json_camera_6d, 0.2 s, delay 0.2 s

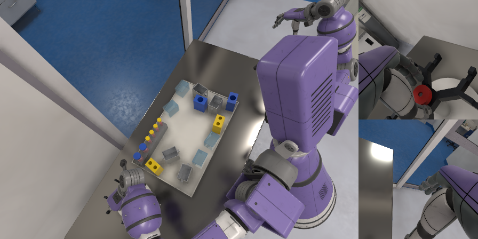R 487 -400 942, 11 40 91, -56 -73 39, 96, tips 15 -12 123, 21 106 124, 4 106 125, -12 107 122. L -232 329 854, 10 39 91, 79 -58 17, 44, tips 14 -17 124, 24 -76 125, 7 -76 125, -10 -40 66. Base. Camera 1030, -11 -40 -91
{"right": {"position": [0.487, -0.400, 0.942], "rotation": [-0.822, 0.551, -0.144, -0.559, -0.734, 0.385], "gripper": 0.096, "thumb": [0.015, -0.012, 0.123], "index": [0.021, 0.106, 0.124], "middle": [0.004, 0.106, 0.125], "ring": [-0.012, 0.107, 0.122]}, "left": {"position": [-0.232, 0.329, 0.854], "rotation": [-0.600, -0.709, 0.370, 0.794, -0.585, 0.167], "gripper": 0.044, "thumb": [0.014, -0.017, 0.124], "index": [0.024, -0.076, 0.125], "middle": [0.007, -0.076, 0.125], "ring": [-0.010, -0.040, 0.066]}, "base": [0.000, 0.000, 0.000]}

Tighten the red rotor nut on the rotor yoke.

{"right": {"position": [0.487, -0.400, 0.943], "rotation": [-0.822, 0.550, -0.145, -0.559, -0.733, 0.387], "gripper": 0.096, "thumb": [0.015, -0.012, 0.123], "index": [0.021, 0.106, 0.124], "middle": [0.004, 0.106, 0.125], "ring": [-0.013, 0.107, 0.122]}, "left": {"position": [-0.231, 0.329, 0.856], "rotation": [-0.994, 0.047, 0.095, -0.005, -0.915, 0.404], "gripper": 0.044, "thumb": [0.015, -0.017, 0.124], "index": [0.024, -0.075, 0.125], "middle": [0.007, -0.077, 0.125], "ring": [-0.010, -0.040, 0.066]}, "base": [0.000, 0.000, 0.000]}
